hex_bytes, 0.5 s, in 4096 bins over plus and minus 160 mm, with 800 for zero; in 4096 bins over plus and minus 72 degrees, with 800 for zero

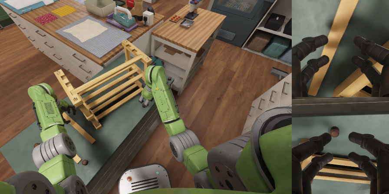R 8 667 411, -13 99 9, -60 -1 -80, 25, tips 18 -21 146, 18 20 146, -18 21 147, -18 -21 147. L -475 734 335, 0 100 -1, 27 1 96, 37, tips 18 26 147, 18 -27 146, -18 -26 146, -18 27 147. Base. Camera 799, 0 84 55, 100 0 0

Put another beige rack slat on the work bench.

8067FD7FF803803800CCC8008008008008008008008008008008008007FB8027FC800800800B4B8008008008008008008008008008008008007F94E2900
